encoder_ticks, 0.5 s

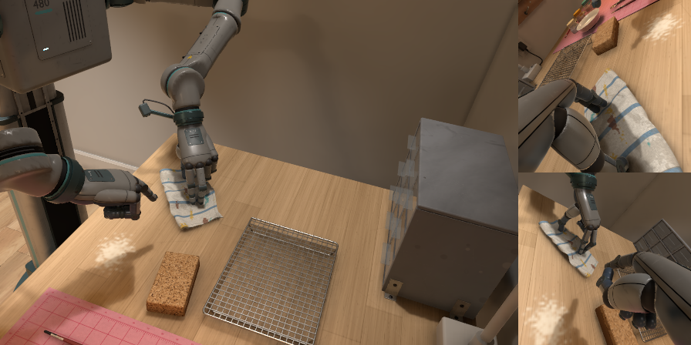R joints 54 75 122 105 -48 -67 -32, 505 -222 103, 5 12 -99, 36 92 13, 0, tips 33 78 95, 29 111 116, 5 29 74, -8 26 68, -19 29 64. L joints 90 42 69 119 -121 -56 77, 470 -1 16, 0 -1 -100, -82 58 -1, 77, tips 15 -4 122, 24 -96 122, 6 -97 123, -8 -31 74, -18 -31 67. Torso joints 728. Camera 928 -561 603, -37 71 -60, 85 52 9
2667,2899,3434,3247,1499,1284,1683,0,33,78,95,29,111,116,5,29,74,-8,26,68,-19,29,64,3067,2523,2831,3400,677,1414,2922,77,15,-4,122,24,-96,122,6,-97,123,-8,-31,74,-18,-31,67,728

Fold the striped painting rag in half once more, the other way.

2668,2898,3434,3246,1499,1282,1684,0,33,79,95,29,110,115,5,29,74,-9,26,69,-18,29,64,3059,2524,2828,3398,665,1418,2925,84,15,-3,122,24,-94,121,6,-96,123,-9,-31,76,-18,-32,70,728
